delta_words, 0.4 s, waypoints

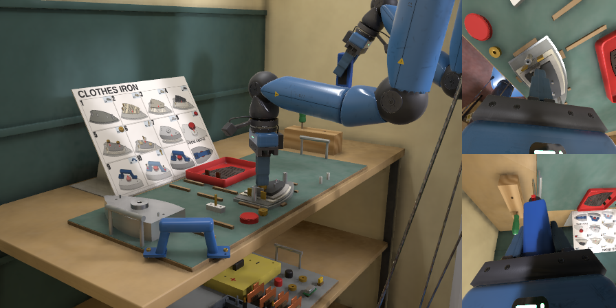R 340 138 1528, -45 86 22, -44 0 -90, 46. L 78 365 1135, 0 100 0, -18 0 98, 0. Base. Camera 427, 0 26 97, 100 -1 0

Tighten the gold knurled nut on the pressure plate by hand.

R up 1 close 10 L right 1 down 1 near 1 cw 6 open 1 B500500500
